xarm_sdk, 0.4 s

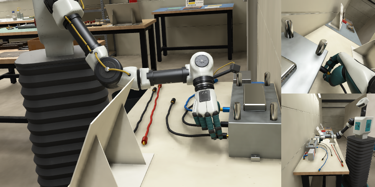R 435 -594 56, 17 -8 -98, -40 -92 0, 12, tips 15 32 124, 24 60 125, 6 56 125, -10 40 59, -21 40 53. Base. Camera 80 -1584 521, 13 95 -29, 98 -16 -9
arm.set_servo_cartesian([435.0, -594.1, 56.3, 179.7, -10.7, -23.5])
arm.set_gripper_position(105)
arm.move_thumb(15.0, 31.5, 124.1)
arm.move_index(23.9, 60.5, 124.8)
arm.move_middle(5.8, 56.2, 125.1)
arm.move_ring(-9.7, 40.0, 59.2)
arm.move_little(-21.0, 39.8, 53.4)
base.move(0.0, 0.0, 0.0)

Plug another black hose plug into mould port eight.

arm.set_servo_cartesian([448.0, -595.8, 59.1, 179.8, -10.8, -23.0])
arm.set_gripper_position(0)
arm.move_thumb(17.8, 57.6, 114.1)
arm.move_index(21.9, 47.9, 120.8)
arm.move_middle(5.3, 43.7, 119.1)
arm.move_ring(-9.6, 41.7, 55.9)
arm.move_little(-21.0, 40.7, 51.8)
